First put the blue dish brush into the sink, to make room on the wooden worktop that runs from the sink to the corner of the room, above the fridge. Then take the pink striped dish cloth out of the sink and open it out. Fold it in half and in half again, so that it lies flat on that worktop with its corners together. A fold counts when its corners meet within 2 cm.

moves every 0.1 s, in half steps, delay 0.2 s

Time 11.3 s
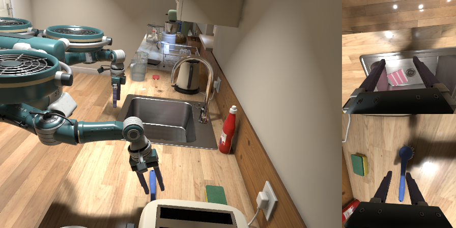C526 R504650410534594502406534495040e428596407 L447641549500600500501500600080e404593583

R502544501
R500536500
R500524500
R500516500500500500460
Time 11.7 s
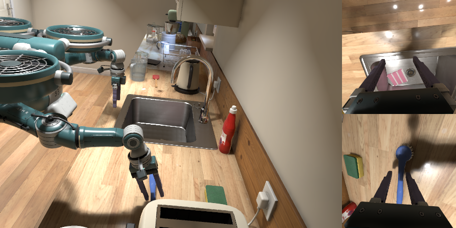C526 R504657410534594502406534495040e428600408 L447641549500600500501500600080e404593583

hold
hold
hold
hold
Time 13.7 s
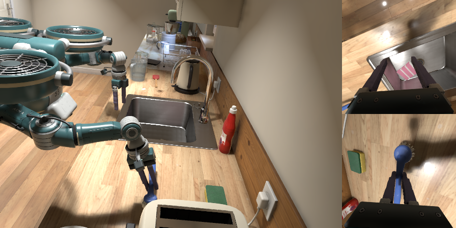C526 R501650416535594501406535495017e426598404 L454640539507600504532494595066e411593578

R468492601 L543494441508554488500
R468494603502502501500 L543494441508554488496
R470494604502502501500 L543494441508554488500
R470494602 L543496441508556488495
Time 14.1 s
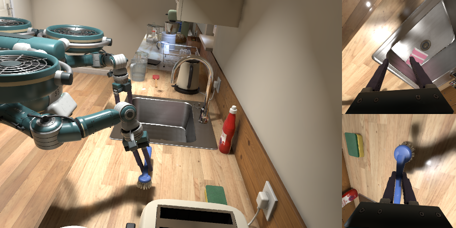C526 R495648434536593501407536496017e426598404 L462639528516599505564486576057e419593570

R470492602501502498500 L541496443508556488500e523492469
R468492601 L538498444506554487500e519494468
R470492602501502498500 L538498444503552488500e518498472
R472494596501502498500 L537502440499552489495e516504473
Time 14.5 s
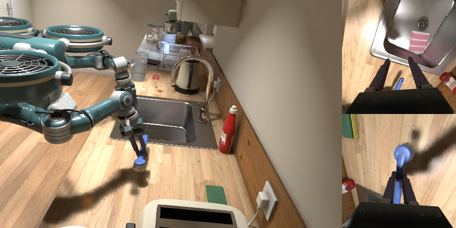C526 R489646454537593500407537498017e430598412 L470639517525597502586477546052e425593562

R477494577 L537502442497552489500e513504476
R484496552 L532504444497548489500
R491498525 L524504457498536491500
R497500510 L516504471498526493500
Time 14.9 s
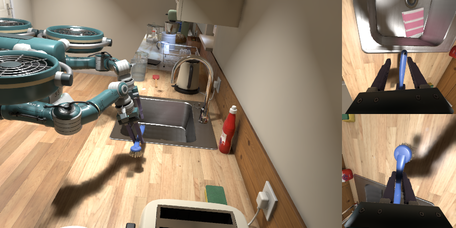C526 R484645471537593500407537499017e432598424 L477639506531595492594470515047e428593556

L508502486
hold
hold
hold
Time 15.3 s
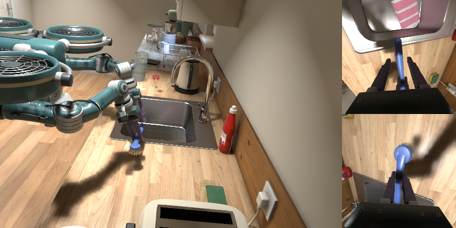C526 R483645473537593500407537499017e433598426 L480639501533594486594467500047e429594554

hold
L502504501
L504508499500500500497
L509518498
L511524497
L514530495499500502500
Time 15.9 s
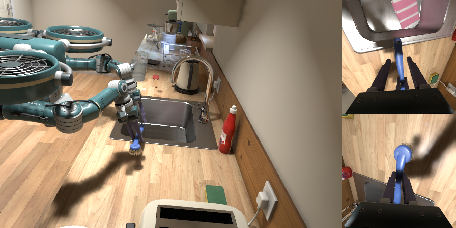C526 R483645473537593500407537499017e433598426 L480640500533593486594467501047e429594554

L512530495
L511524497
L507516498
hold
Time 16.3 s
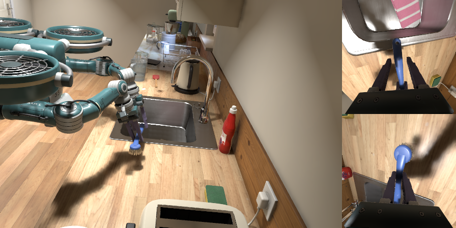C526 R483645473537593500407537499017e433598426 L483646500532594486595468501044e430596552

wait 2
L500500500500500500460
L500500500500500500460
L500500500500500500460
hold
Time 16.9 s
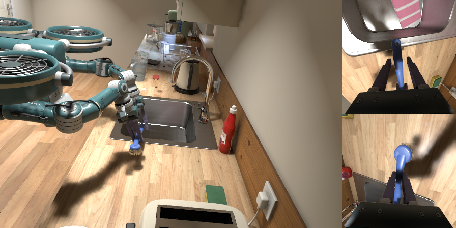C526 R483645473537593500407537499017e433598426 L483647499532594486595468501044e430597551

L500500500500500500466
R498500499500500500500
hold
hold
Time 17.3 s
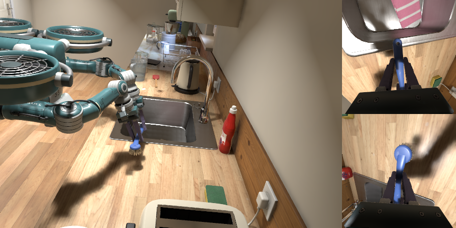C526 R483645473538593500407538500017e433598426 L483647499532594486595468501024e430598551

hold
hold
hold
hold
R500500500500500500524
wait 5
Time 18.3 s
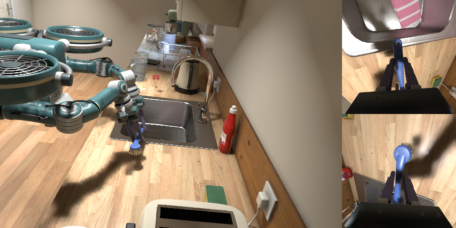C526 R483645473538593500407538500027e433598426 L483647499532594486595468501024e430597551

hold
hold
R498494499
R495484496
R489466489
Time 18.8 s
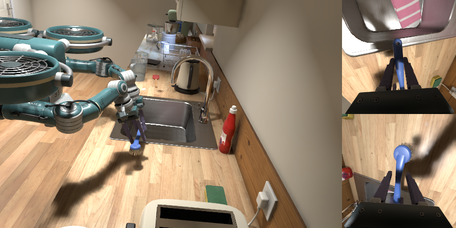C526 R483645473538593500407538500040e433598426 L483647499532594486595468501024e430597551

R483448479498498499500e499468475
R492444454492494492500 L501500511
R510452418484490483500 L501500527
R528464391478486475500 L503502557499500502500
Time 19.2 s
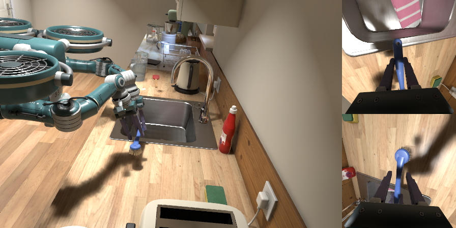C526 R481638470538592500408538499040e432595423 L483647499532594486595468501024e430597551

R535470381474486472500 L503502588
R537472381474486472500 L504502613501500504500
R536474383474486472500 L504502621
R537472381474484472500 L506504624501500504500
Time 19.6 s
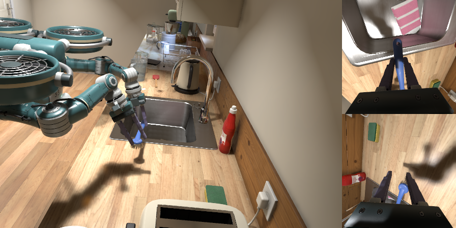C526 R486630450554584491416552484040e429591409 L484648512531594486595469501024e427598558

R537472381474484472500 L506504624
R537472381474486472500 L506504624501500504500e466490541
R536472383474486472500 L506502624
R531474401477488477500e447502450 L506504622499498502500
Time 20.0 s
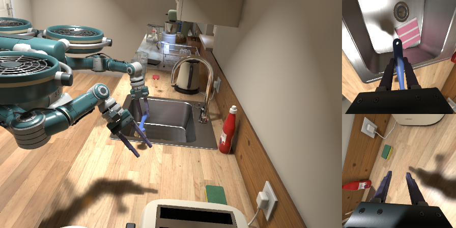C526 R493625427569570485429562466040e420592394 L485648536529595486596471500024e420598569

R523480423482490483500e458498464 L504508623499498502500
R514488456491494489500 L505524605501498504500
R505494481 L506546576
R502498494499500498500 L506566547501500502500
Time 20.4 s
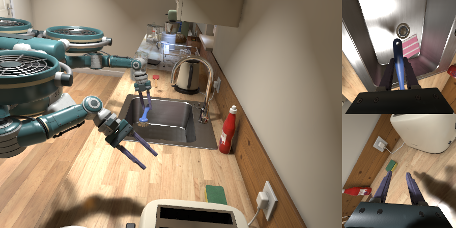C526 R498620409580557482442566452040e410592384 L486650560527595485596473501024e415597574

L506574531501500502500
L505566520501500502500
L505552512501500502500
L502532507
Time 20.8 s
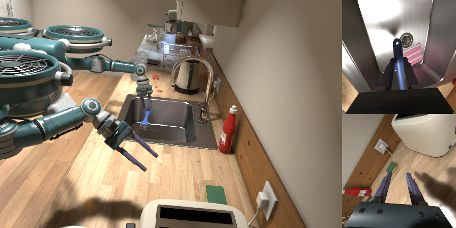C526 R498620408581556481443566451040e408592382 L487662569524596486597476501024e417601572

hold
hold
hold
L500500500
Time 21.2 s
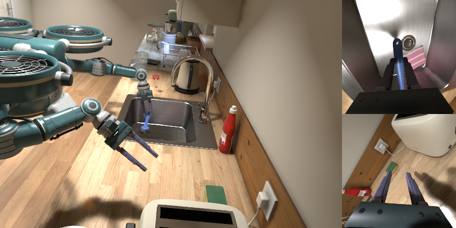C526 R498620408581556481443566451040e409592383 L487668570524596486597476501024e419604569

R500508500e500506500 L500506500e500506500
R500520500e500520500 L500520500e500520500
R500534500e500534500 L500534500e500534500
R500548500e498546499 L500548500e501546498
R500556500e498550499 L500554500e503550497
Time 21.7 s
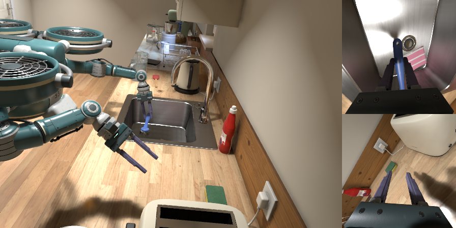C526 R499623408581556481443566451040e409594383 L487670571524596486597476501024e419605569

R500550500e498546499 L500550500e501546498
R500544500e500542500 L500544500e500542500
R500538500e500540500 L500538500e501540502
R500542500e500542500 L500540500e500542500
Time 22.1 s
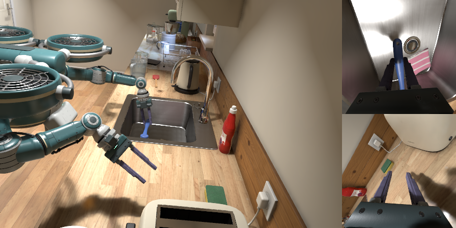C526 R498633408581556481443566451040e408603382 L487680570523596486597476501024e419614569

R500540500e500540500 L500540500e500540500
R500540500e500538500 L500538500e500538500
R500538500e500538500 L500540500e500538500
R500536500e500538500 L500536500e500538500
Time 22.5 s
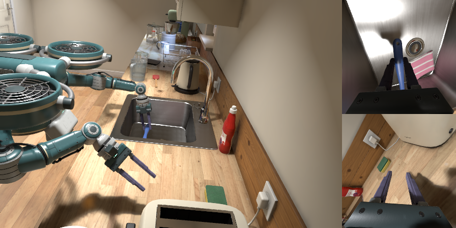C526 R498641408581556481443566451040e408611382 L487688570524596486597476501024e419622569

R500534500e500536500 L500534500e500536500
R500534500e500534500 L500532500e500534500
R500534500e500534500 L500534500e500534500
R500534500e500534500 L500534500e500534500
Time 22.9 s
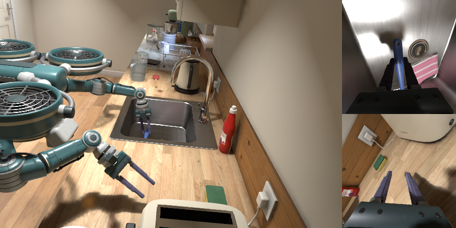C526 R498648408581556481443566451040e408618382 L487695571524596486597476501024e419629569

R500530500e500532500 L500528500e499532502
R500518500e500526500 L500518500e499526504
L500506500e501512504
hold
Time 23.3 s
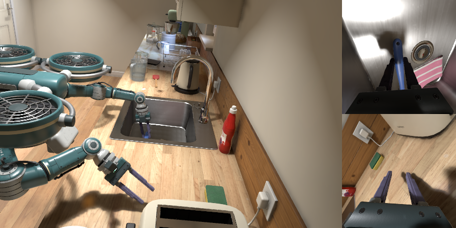C526 R498654408581556481443566451040e408625382 L487701571524596487597476501024e419636569

hold
hold
hold
hold
L500504500
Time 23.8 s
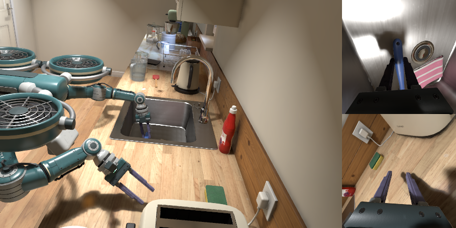C526 R498654408581556481443566451040e408626383 L487701570524596486597476501024e419637569

L500510500
L500512500
L501512498
L501510498
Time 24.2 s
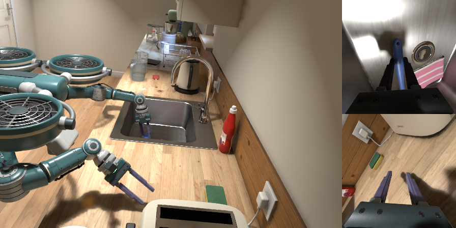C526 R498654408581556481443566451040e408627383 L487703571523596486597476501024e419638569

L500510500
L499510502
L500512500
L500512500
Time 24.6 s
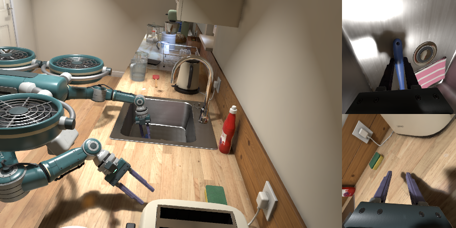C526 R498654408581556481443566451040e408627383 L487705570524596486597476501024e419639569

L500500500
hold
hold
hold
